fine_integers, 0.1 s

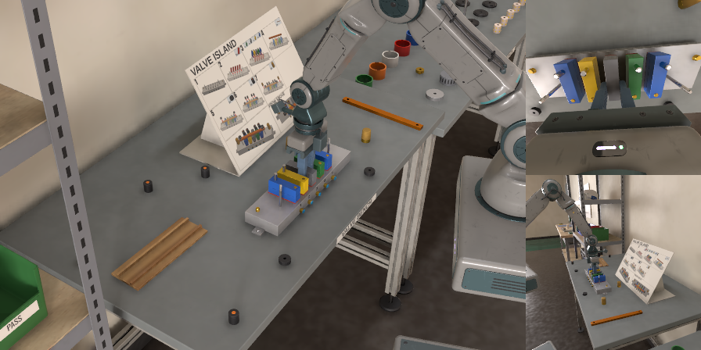R 525 -119 70, 1 0 -100, -34 -94 0, 21. Base. Camera 297 1271 1148, 18 -77 -62, -97 -23 0
52454,-11895,6975,30932,-5357,86,2132,0,0,0

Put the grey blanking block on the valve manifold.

52459,-11890,6766,30925,-5353,96,3133,3,0,1
